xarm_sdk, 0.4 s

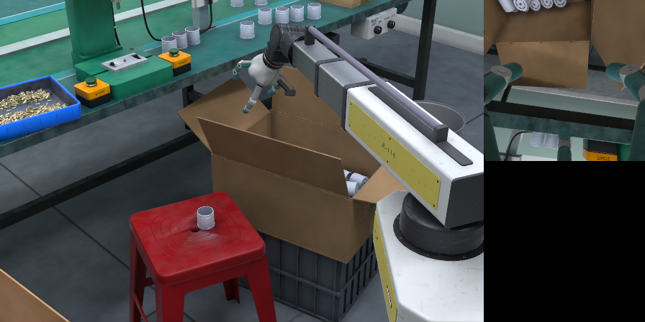R 401 -753 706, 39 -44 -81, 88 43 19, 109, tips 0 -62 146, 53 31 146, -55 32 146. Camera 338 959 1513, 5 -86 -51, -100 -4 -2
arm.set_servo_cartesian([401.3, -753.0, 706.3, 167.1, 33.7, 108.9])
arm.set_gripper_position(650)
arm.move_thumb(0.0, -61.9, 146.3)
arm.move_index(53.3, 30.7, 146.2)
arm.move_middle(-55.0, 31.8, 146.0)

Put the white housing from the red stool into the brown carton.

arm.set_servo_cartesian([426.3, -650.4, 711.1, 163.3, 34.7, 104.9])
arm.set_gripper_position(557)
arm.move_thumb(0.0, -54.1, 146.3)
arm.move_index(47.2, 27.6, 146.2)
arm.move_middle(-49.2, 28.1, 146.1)
